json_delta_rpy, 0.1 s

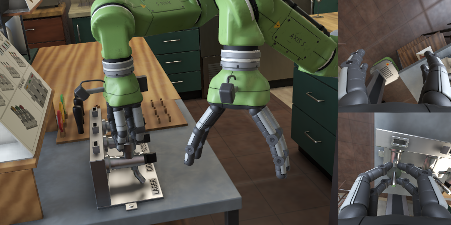R 584 141 124, 0 0 -100, 19 -98 0, 7, tips 20 -10 144, 18 12 145, -18 6 142, -18 -5 143. L 422 361 168, 11 16 -98, 84 -54 0, 126, tips 18 74 147, 18 -74 147, -18 -74 147, -18 74 147. Base. Camera 607 924 501, -13 -92 -38, -98 17 -7

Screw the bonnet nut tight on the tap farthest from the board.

{"right": {"position": {"x": -0.3, "y": 0.3, "z": -0.1}, "rotation": {"roll": 0.0, "pitch": 0.1, "yaw": -11.5}, "grip": 0.00, "thumb": {"thumb_x": 0.0, "thumb_y": -1.1, "thumb_z": 0.0}, "index": {"index_x": 0.0, "index_y": 1.8, "index_z": 1.0}, "middle": {"middle_x": 0.0, "middle_y": 1.9, "middle_z": 1.0}, "ring": {"ring_x": 0.0, "ring_y": -1.9, "ring_z": 1.0}}}
